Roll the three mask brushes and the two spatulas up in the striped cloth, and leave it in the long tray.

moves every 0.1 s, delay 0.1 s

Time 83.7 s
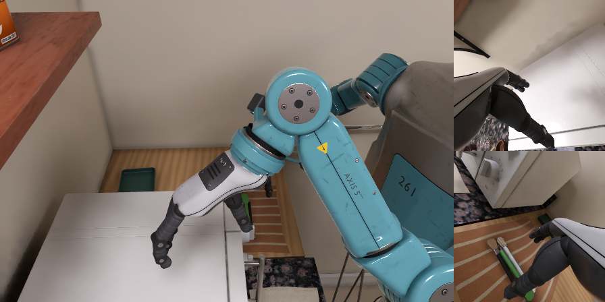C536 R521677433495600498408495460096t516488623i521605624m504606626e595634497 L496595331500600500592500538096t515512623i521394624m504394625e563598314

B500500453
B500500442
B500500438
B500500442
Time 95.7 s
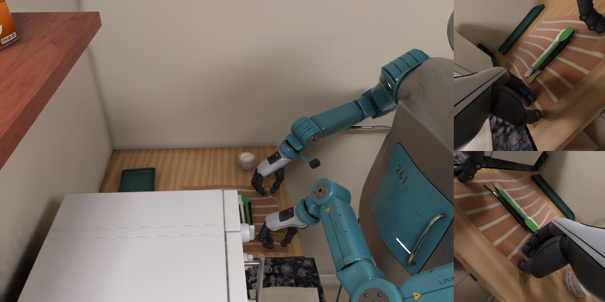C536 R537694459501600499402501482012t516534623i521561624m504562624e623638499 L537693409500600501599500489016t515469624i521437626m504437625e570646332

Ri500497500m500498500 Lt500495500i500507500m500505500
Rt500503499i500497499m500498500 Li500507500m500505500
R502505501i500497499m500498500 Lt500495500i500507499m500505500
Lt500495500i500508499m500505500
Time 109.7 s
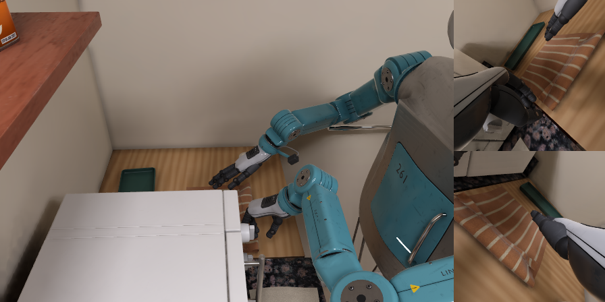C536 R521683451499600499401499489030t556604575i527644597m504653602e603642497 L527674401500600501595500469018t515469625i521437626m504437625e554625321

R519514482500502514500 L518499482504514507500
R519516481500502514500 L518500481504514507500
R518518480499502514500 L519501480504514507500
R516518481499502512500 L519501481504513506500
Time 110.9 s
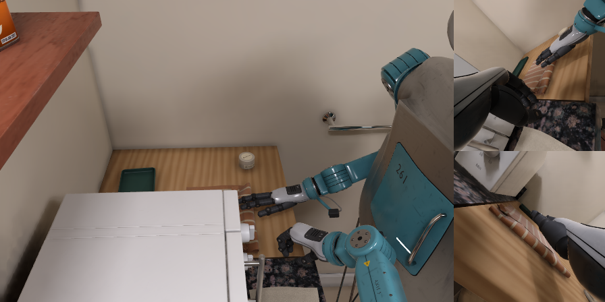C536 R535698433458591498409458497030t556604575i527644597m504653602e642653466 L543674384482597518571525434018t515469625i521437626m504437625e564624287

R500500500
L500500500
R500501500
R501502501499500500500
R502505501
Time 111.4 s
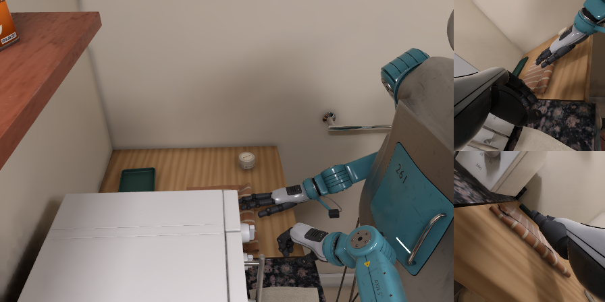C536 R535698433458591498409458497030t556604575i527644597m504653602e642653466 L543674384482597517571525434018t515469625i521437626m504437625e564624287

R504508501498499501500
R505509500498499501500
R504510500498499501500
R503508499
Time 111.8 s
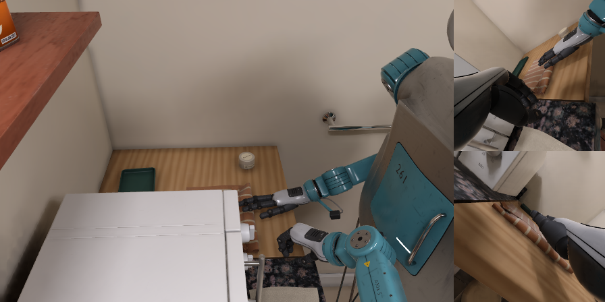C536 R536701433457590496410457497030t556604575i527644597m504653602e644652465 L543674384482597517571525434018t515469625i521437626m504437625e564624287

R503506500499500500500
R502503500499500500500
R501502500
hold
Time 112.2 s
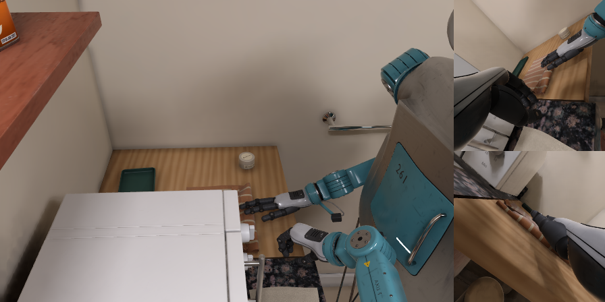C536 R537703433457590494410457497030t556604575i527644597m504653602e645652463 L543674384482597517571525434018t515469625i521437626m504437625e564624287

hold
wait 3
R501501500
hold
R500502500
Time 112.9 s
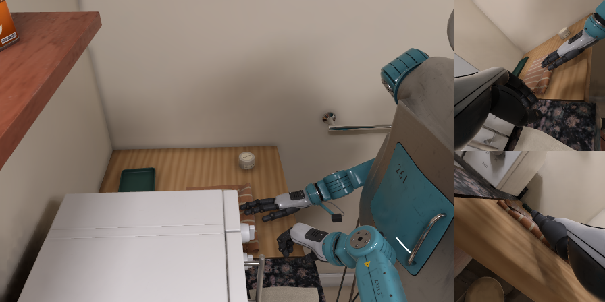C536 R538704433457590494410457497030t556604575i527644597m504653602e645652463 L543674384482597517571525434018t515469625i521437626m504437625e564624287

hold
R500501500
R501501500
R501502500
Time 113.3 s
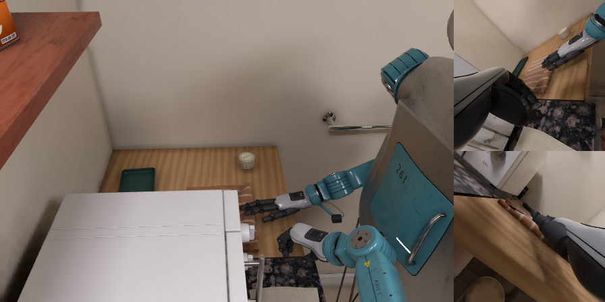C536 R538704433457590494410457497030t556604575i527644597m504653602e645652463 L543674384482597517571525434018t515469625i521437626m504437625e564624287

R500503499
hold
R499502500
hold
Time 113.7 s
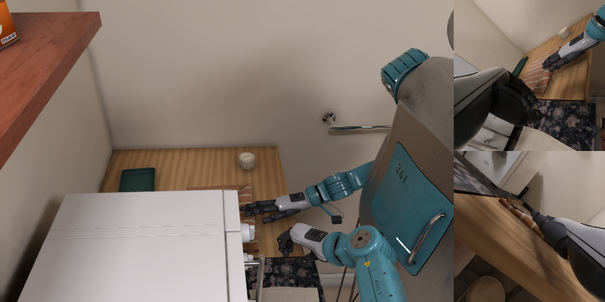C536 R538705433457590494410457497030t556604575i527644597m504653602e645652462 L543674384482597517571525434018t515469625i521437626m504437625e564624287

R500502500
R501502500
hold
R500501500
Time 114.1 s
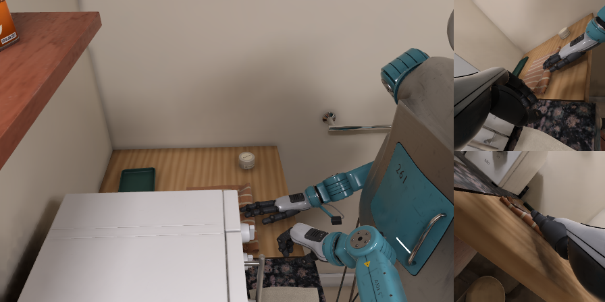C536 R538706433457590494410457497030t556604575i527644597m504653602e645652461 L543674384482597517571525434018t515469625i521437626m504437625e564624287

R500502500
R500502500
R500502500
R500502500
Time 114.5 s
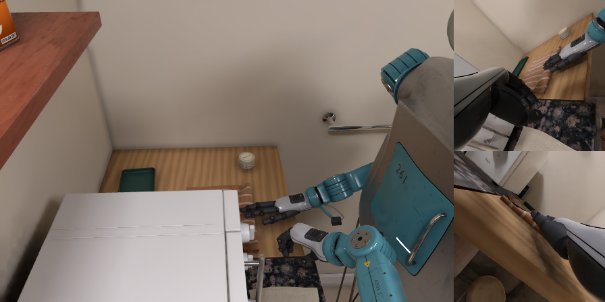C536 R538707433457590494410457497030t556604575i527644597m504653602e645653461 L543674384482597517571525434018t515469625i521437626m504437625e564624287

R499502500
R500502500
R500502500m500500501
hold
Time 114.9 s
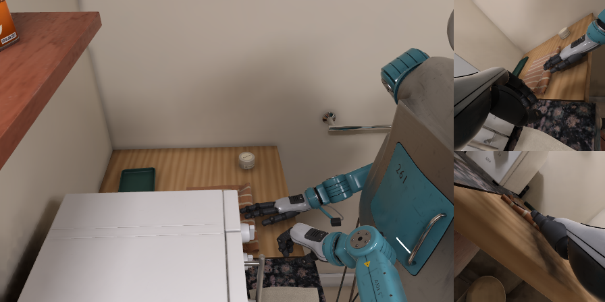C536 R538707433457590494410456497030t556604575i527644596m504654601e645653460 L543674384482597517571525434018t515469625i521437626m504437625e564624287

hold
Ri500499501m500498502
hold
R500500500
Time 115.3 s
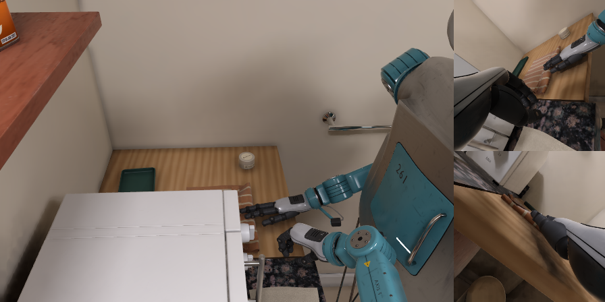C536 R538708433456590494410456497030t556604575i527644596m504654601e645653460 L543674384482597517571525434018t515469625i521437626m504437625e564624287

hold
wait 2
Rm500498502
hold
hold
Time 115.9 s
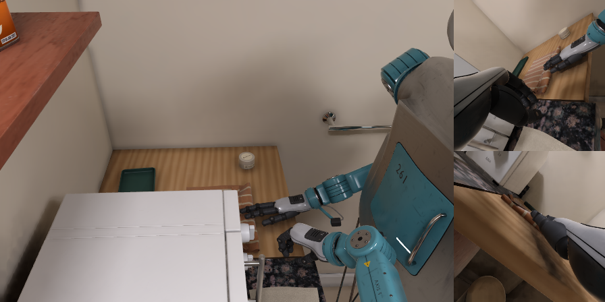C536 R538707433457590494410456497030t556604575i527644597m504653602e645653460 L543674384482597517571525434018t515469625i521437626m504437625e564624287

Ri500499501
R499501500
R498501500
R497501500
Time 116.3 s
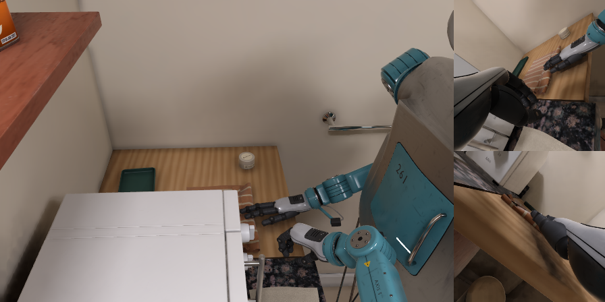C536 R537707433456590494410456497030t556604575i527643597m504653602e645653460 L543674384482597517571525434018t515469625i521437626m504437625e564624287

R496501500
R496501500
R496501500
R496501500
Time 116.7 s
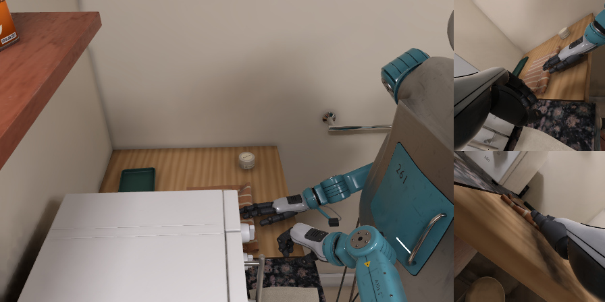C536 R536708433456590494410456497029t556604575i527644596m504653602e644654461 L543674384482597517571525434018t515469625i521437626m504437625e564624287

R496501500m501500500
R496501499
R496500499
R496501500
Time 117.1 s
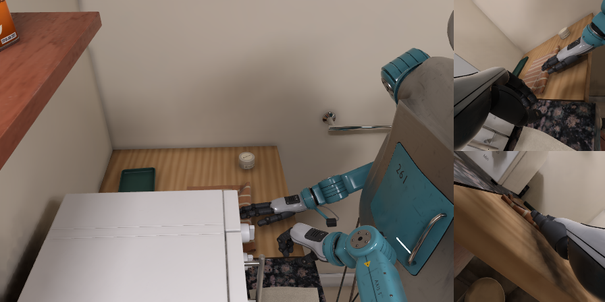C536 R534708433456590494410456497030t556604575i527644596m505653602e642654461 L543674384482597517571525434018t515469625i521437626m504437625e564624287

R496501500m499501500
R496501500i499499502
R496501500
R496501500
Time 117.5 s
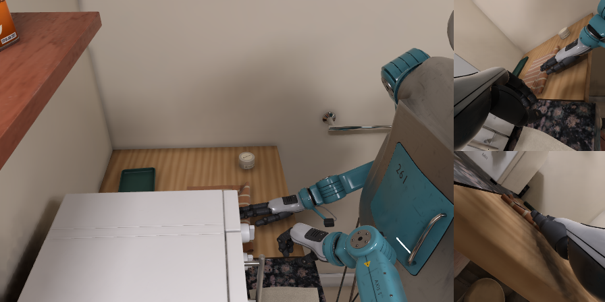C536 R533708433456590494410456497031t556604575i527644596m504654602e641655461 L543674384482597517571525434018t515469625i521437626m504437625e564624287

R496501500m500499500
R496501500i500498502
R496501500m500499499
R497501500m500498501
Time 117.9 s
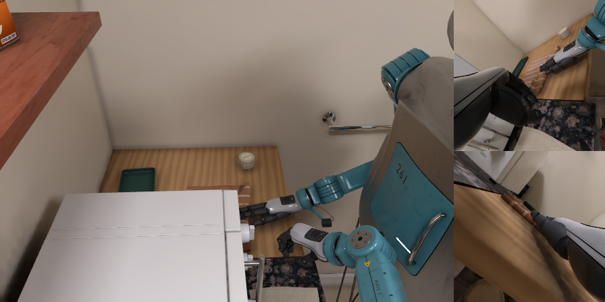C536 R531708433456590494410456497029t556604575i526643598m504653603e639656462 L543674384482597517571525434018t515469625i521437626m504437625e564624287

R497501500i501501499m500502496
R496501500m500501496
R496501500i500501499
R495500500m500501497
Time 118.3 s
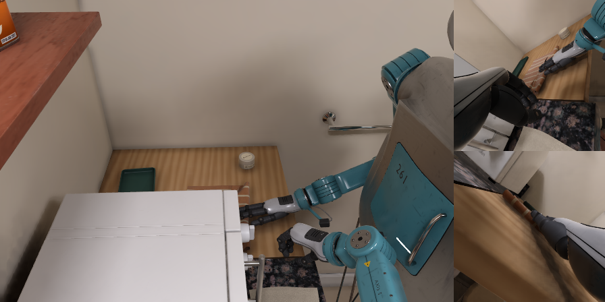C536 R530708433457590494410456497030t556604575i527643597m504653602e638656462 L543674384482597517571525434018t515469625i521437626m504437625e564624287

R496500500m500501500
R497501500m500498503
R497501500m500499502
R496501499
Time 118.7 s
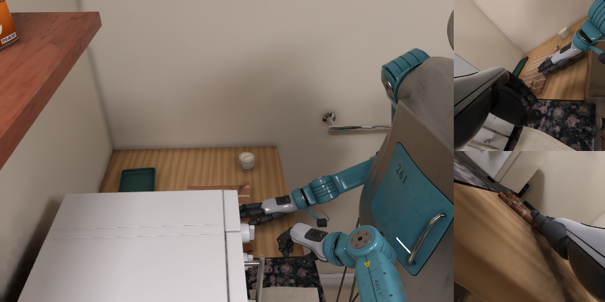C536 R528708433457590494410457497029t556604575i526644597m504653602e636657463 L543674384482597517571525434018t515469625i521437626m504437625e564624287

R496501499
hold
R499500500
hold
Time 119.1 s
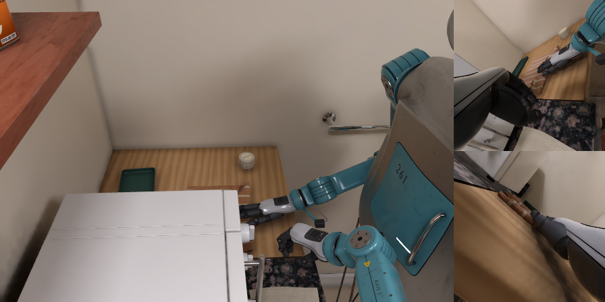C536 R527708432457590494410457497030t556604575i526644597m504653602e635657462 L543674384482597517571525434018t515469625i521437626m504437625e564624287

hold
hold
hold
hold
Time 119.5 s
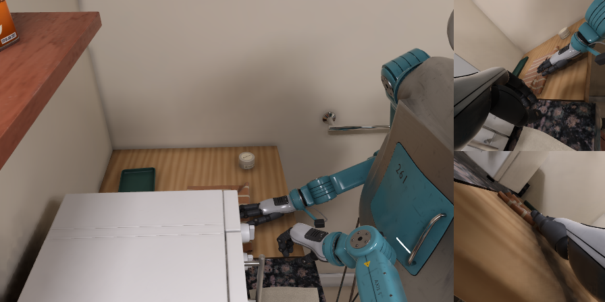C536 R527708432457590494410457497030t556604575i526644597m504653602e635657463 L543674384482597517571525434018t515469625i521437626m504437625e564624287

hold
hold
hold
hold
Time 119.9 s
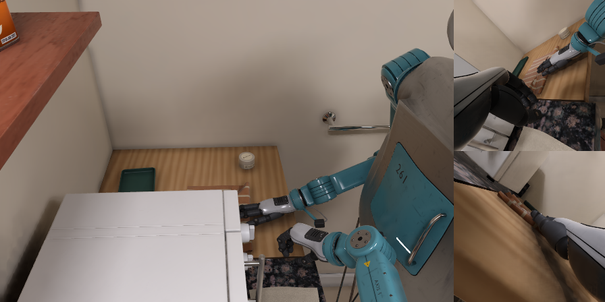C536 R527708432457590494410457497030t556604575i526644597m504653602e635657463 L543674384482597517571525434018t515469625i521437626m504437625e564624287

hold
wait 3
R499497500
R499494501
R499490501
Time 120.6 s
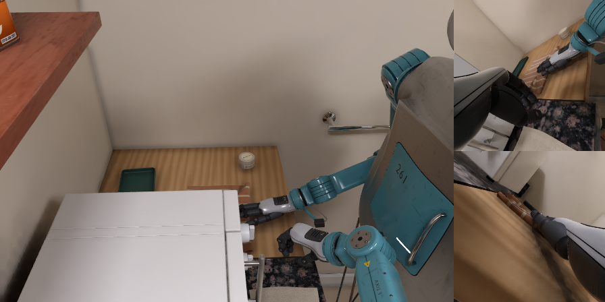C536 R527708433457590494410457497030t556604575i526644597m504653602e634657463 L543674384482597517571525434018t515469625i521437626m504437625e564624287

R500488500499500500500
R499484501
R498481505500499500500
R496480510501498496500
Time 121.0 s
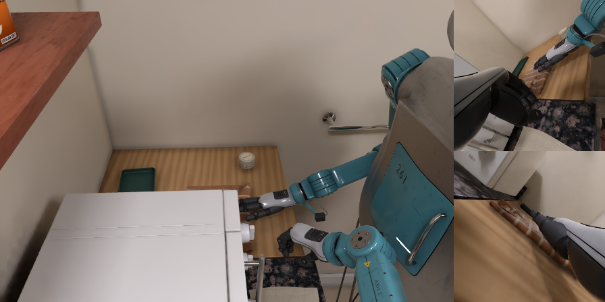C536 R526702433457590493410456497030t556604575i526644597m504653602e634656466 L543674384482597517571525434018t515469625i521437626m504437625e564624287

R494481515502498492500
R492482518502498490500
R492483519502498490500
R493483520502497491500
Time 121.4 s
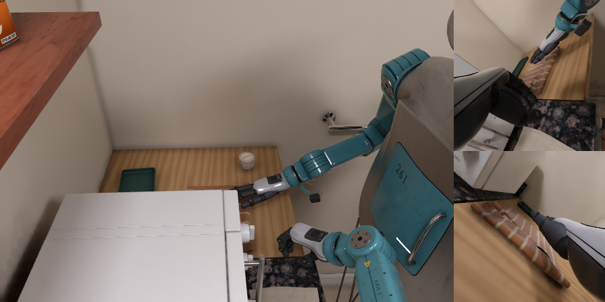C536 R524694440467594494406467494030t556604575i526644597m504653602e626652480 L543674384482597517571525434018t515469625i521437626m504437625e564624287

R493483520502497491500
R493482520502498490500
R494483520502498490500
R495485518502498491500
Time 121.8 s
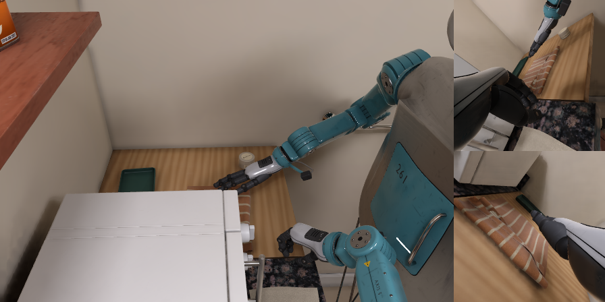C536 R522687448481598496402481489030t556604575i526644597m504653602e615644495 L543674384482597517571525434018t515469625i521437626m504437625e564624287

R497488515502498493500e482477520
R497490512502499495500
R497492508501499496500
R498496504
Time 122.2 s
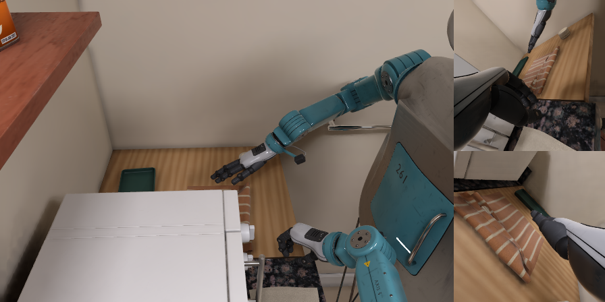C536 R521682454490600498401490487030t556604575i526644597m504653602e608635503 L543674384482597517571525434018t515469625i521437626m504437625e564624287

hold
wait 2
Rt510492504i499495505m500498502
Rt522468520i497484515m500487511
Rt514438538i496472523m500473519
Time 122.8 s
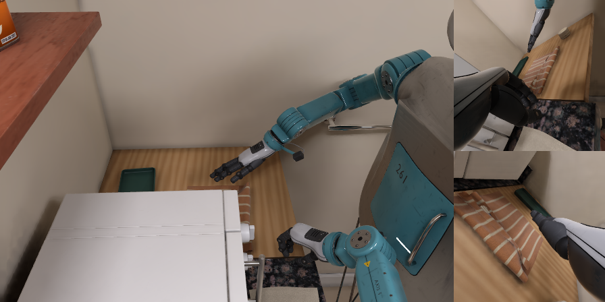C536 R520681455492600498401492486030t558602576i526642598m504653602e606633504 L543674384482597517571525434018t515469625i521437626m504437625e564624287

Rt480415545i496471520m500464518
Rt442413530i498481511m500470512
Rt449442513i499487506m500480505
Rt466469499m500490502
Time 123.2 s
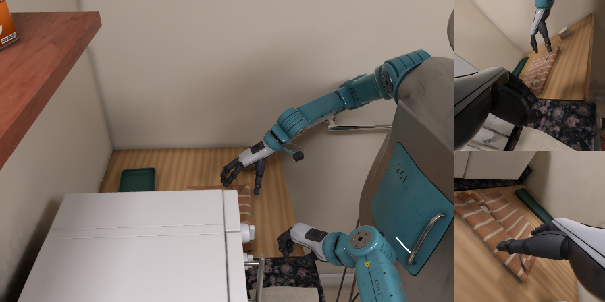C536 R521681455492600498401492486080t551518624i522611622m504616623e606633504 L543674384482597517571525434018t515469625i521437626m504437625e564624287

Rt487489497
Rt493502500i500498501m500496500
R499500497t497511501i500492501m500491500
R498500494500501499500t499514501i500489501m500488500
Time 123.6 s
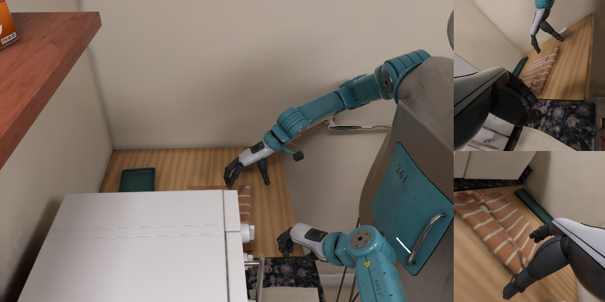C536 R521681455492600498401492486096t517489623i522605624m504606625e606633504 L543674384482597517571525434018t515469625i521437626m504437625e564624287

R497501489500502498500i500487500m500488500
R496501486500502498500i500489500m500488500
R495502482500502498500i500489500m500488500
R493502480501503497500t499502498i500488500m500488500
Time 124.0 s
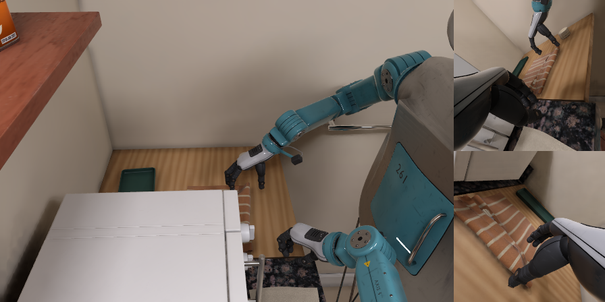C536 R519682451494600498401494488071t516504626i521590625m504591625e603637501 L543674384482597517571525434018t515469625i521437626m504437625e564624287

R493502477501503497500t499507499i500489500m500488500
R493502476500503497500t500511500i500488500m500488500
R493503477500504497500t500511500i500488500m500488500
R493504478500504497500t500511500i500489500m500489500
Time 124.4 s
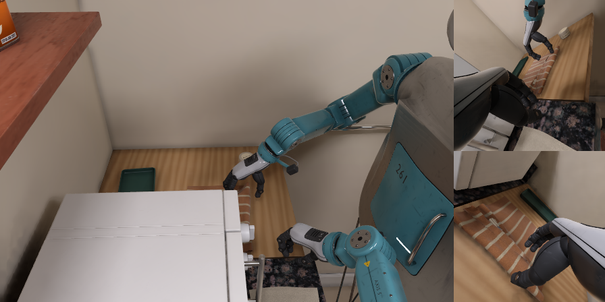C536 R517683441498600499400498492051t515510624i521576626m504576625e596645492 L543674384482597517571525434018t515469625i521437626m504437625e564624287

R493505480500502498500t500510500i500494500m500495500
R494507484500501498500t500510500i500497500m500496500
R496510490t500501500i500497500
R498511494t501508498i499493498m500495499
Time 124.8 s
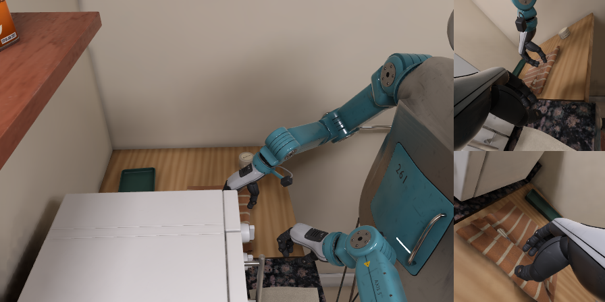C536 R514685433502600499400502496029t515523625i521566626m504567625e590651483 L543674384482597517571525434018t515469625i521437626m504437625e564624287

R498510497t500504500i500500499m500499500
R498507498t500506499i500498499m500499499
R499504499t501512497i500495498m500497498
Rt499500500i500502501m500501500
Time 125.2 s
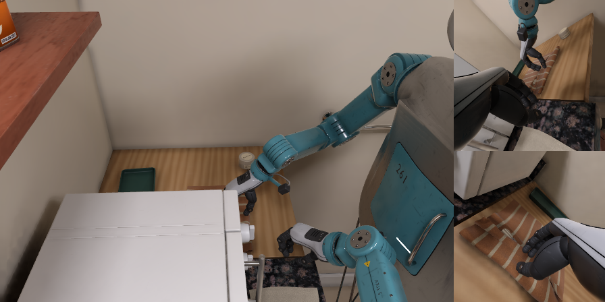C536 R513689431502600499400502496020t515528624i521562624m504564625e590652481 L543674384482597517571525434018t515469625i521437626m504437625e564624287

Rt500504499i500499500m500499500
Rt499495502i500506502m500503502
R500500500
R499502500
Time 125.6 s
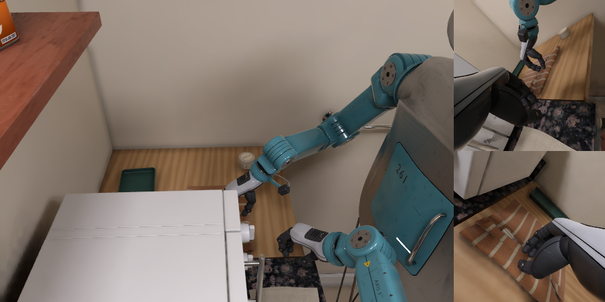C536 R513689431502600499400502496015t515532623i521562625m504563625e590652481 L543674384482597517571525434018t515469625i521437626m504437625e564624287

R499504500i500501500
R499505500t500499500
R499505500
R499504500
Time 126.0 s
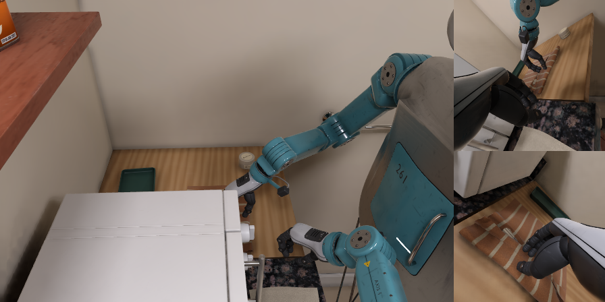C536 R513691431502600499400502496021t515529624i521565625m504565626e590653481 L543674384482597517571525434018t515469625i521437626m504437625e564624287

hold
R500502500
hold
hold
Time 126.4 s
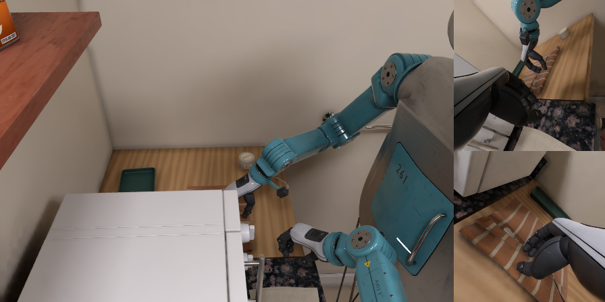C536 R512691431502600499400502496021t515529624i521565625m504565625e590653481 L543674384482597517571525434018t515469625i521437626m504437625e564624287

hold
Rt501500500m499501499
hold
Rm499501500
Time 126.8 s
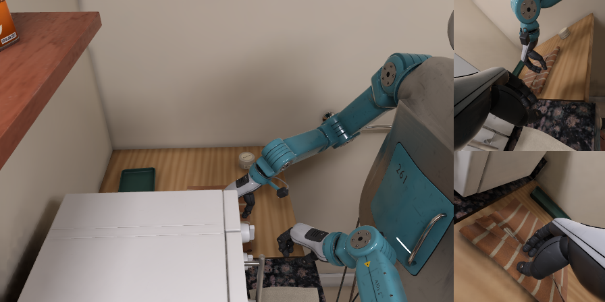C536 R512691431502600499400502496021t515528624i521565625m504565625e590653481 L543674384482597517571525434018t515469625i521437626m504437625e564624287

hold
Rt500500501m501500501
Ri500501500
hold
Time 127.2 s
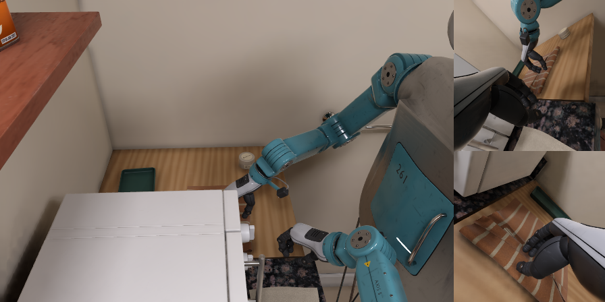C536 R512691431502600499400502496021t515528625i521564625m504565625e590653481 L543674384482597517571525434018t515469625i521437626m504437625e564624287

Rt500501500
Ri501501501
Rt500505499i500499500m500498500
Rt500507499i500495500m500495500
Ri500495500
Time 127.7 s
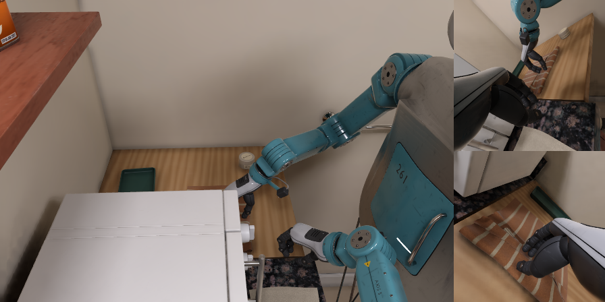C536 R512691431502600499400502496019t515530625i521564625m505564625e590653481 L543674384482597517571525434018t515469625i521437626m504437625e564624287

Ri500495500m500495500
Rt500505500i500495500m500495500
R500502501i500494500m500495500
R501502501t500500499i500494500m500499500
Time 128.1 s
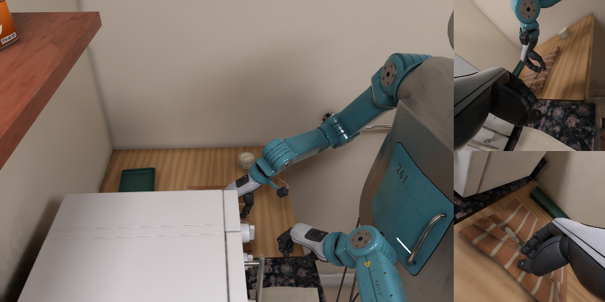C536 R512691431502600499400502496011t515533625i521558626m504559626e590653481 L543674384482597517571525434018t515469625i521437626m504437625e564624287

R501502500t500500499i500494499
Ri500494499
Ri500495500
Ri500496500
